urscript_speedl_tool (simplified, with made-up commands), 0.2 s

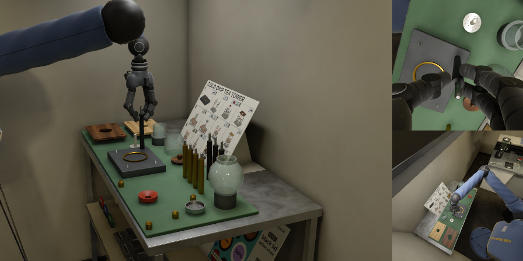R -206 467 1634, 1 100 0, 73 -1 68, 10, tips 0 -21 176, 15 12 178, -15 11 178. Base. Camera 643, 0 31 95, 100 -1 0

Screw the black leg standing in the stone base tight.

speedl(in_tool([0.000, 0.000, 0.000, 0.00, 0.00, 0.00]), a=5)
rq_move(230)
set_thumb([0.000, 0.000, 0.000])
set_index([0.000, 0.000, 0.000])
set_middle([0.000, 0.006, 0.000])
set_base([0.000, 0.000, 0.00])
